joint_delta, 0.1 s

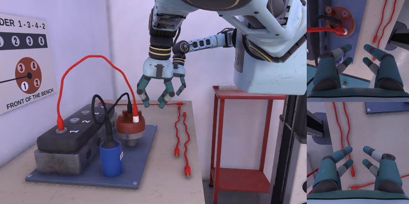R joints 104 87 -113 129 -82 65 -144, 375 -250 125, 9 36 -93, 99 2 10, 23, tips 19 -20 131, 19 20 131, -19 19 131, -19 -20 131. L joints 128 62 -120 139 -83 69 -89, 363 160 195, 17 -15 -97, -94 -33 -12, 26, tips 18 21 131, 19 -21 131, -19 -21 131, -19 21 131. Torso joints 706. Base. Camera 201 746 366, 26 -93 -28, -96 -26 -2

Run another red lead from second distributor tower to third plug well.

R506502510489438609482501t500500500i500500500m500501500r500500500 L444352494495499469554501t500501500i500499500m500500500r500501500 B500500500
